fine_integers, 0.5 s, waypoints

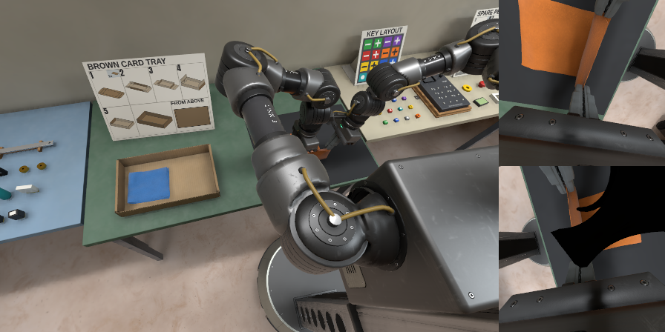R 438 -24 886, -6 26 -96, 100 8 -4, 2. L 429 97 883, -4 0 -100, -100 -8 4, 2. Base. Camera 13 389 1606, 47 -12 -88, -17 -98 4
43812,-2403,88591,-19840,-21341,-2249,158,42947,9731,88309,22845,-21147,-452,169,0,0,0

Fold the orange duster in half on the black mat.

52112,-1779,87357,-19740,-21148,-1718,193,51261,10426,87082,22587,-20911,-952,156,-16,0,1
